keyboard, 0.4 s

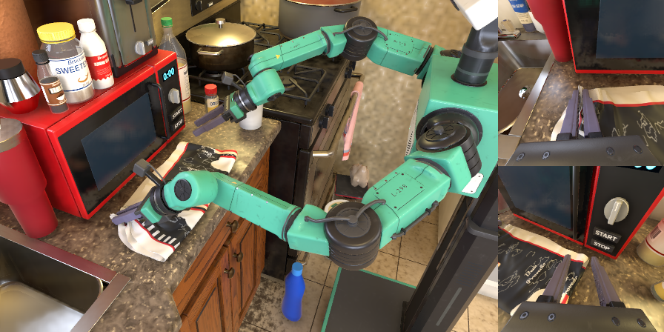R -140 545 858, -85 53 -3, -3 0 100, 40. L -285 589 557, -80 57 21, 26 0 97, 6. Camera 622, 0 62 78, 100 0 0

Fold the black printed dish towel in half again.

L> w1
